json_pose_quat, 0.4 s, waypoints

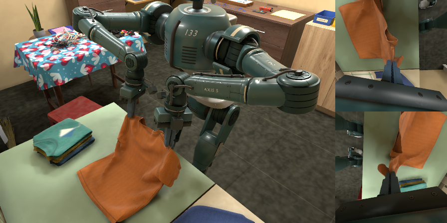R 366 -1 167, 22 0 -98, 88 42 19, 3. L 366 212 170, 21 1 -98, -89 42 -19, 3. Base. Camera 747 640 738, -53 -59 -61, -75 67 -1
{"right": {"position": [0.366, -0.001, 0.167], "rotation": [0.092, 0.534, 0.839, 0.057], "gripper": 0.003}, "left": {"position": [0.366, 0.212, 0.170], "rotation": [0.094, -0.538, 0.836, -0.053], "gripper": 0.003}, "base": [0.000, 0.000, 0.000]}

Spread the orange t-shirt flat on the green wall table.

{"right": {"position": [0.364, -0.004, 0.159], "rotation": [0.073, 0.562, 0.820, 0.080], "gripper": 0.006}, "left": {"position": [0.364, 0.214, 0.163], "rotation": [0.075, -0.563, 0.819, -0.077], "gripper": 0.005}}
